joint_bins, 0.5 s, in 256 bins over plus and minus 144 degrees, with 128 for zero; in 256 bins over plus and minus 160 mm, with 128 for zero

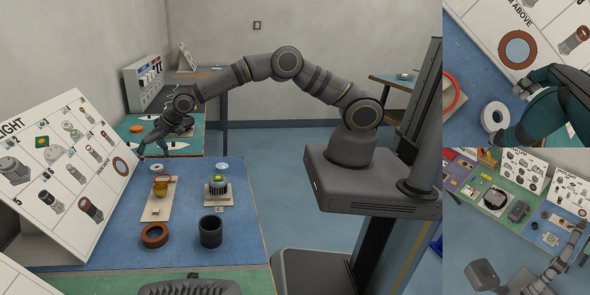R joints 8 55 24 63 -25 29 5, 682 79 864, 0 0 -100, 98 21 0, 57, tips 13 4 104, 17 74 105, 3 74 105. Torso joints 505. Base. Camera 377 730 1256, 12 -88 -45, -99 -13 0

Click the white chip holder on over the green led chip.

127 131 127 127 128 126 128 134 129 138 128 128 122 128 128 125 128 128 128 128 128
